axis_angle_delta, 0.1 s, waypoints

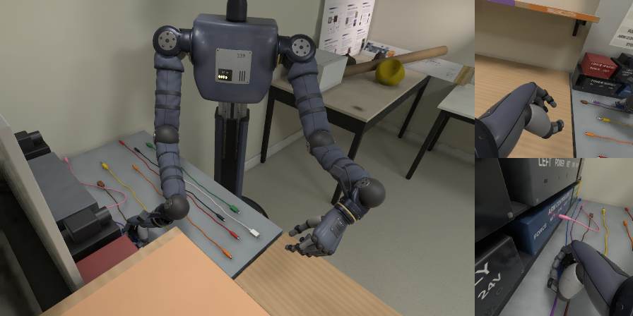R 560 -279 9, 42 -31 -85, -59 -81 0, 0, tips 17 38 107, 19 55 108, 6 43 74, -10 40 66, -21 39 59. L 646 190 204, -21 -67 -71, -96 29 0, 17, tips 15 -24 125, 15 -69 125, 6 -43 74, -10 -40 66, -21 -39 60. Base. Camera 1110 37 786, -81 0 -59, -4 100 6

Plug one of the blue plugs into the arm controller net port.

right position: -0.9 1.0 -0.1; rotation: 0.88 0.45 0.14 0.4; gripper: 0.1; thumb: -0.1 0.0 0.1; middle: 0.0 0.0 0.0; ring: 0.0 0.0 0.0; little: 0.0 0.0 0.0
left position: 0.0 0.0 0.0; rotation: 0.96 -0.28 0.00 0.8; gripper: 1.7; thumb: 0.0 0.0 0.0; index: 0.0 0.0 0.0; middle: 0.0 0.0 0.0; ring: 0.0 0.0 -0.1; little: 0.1 0.1 0.0
base: 0.0 0.0 0.0
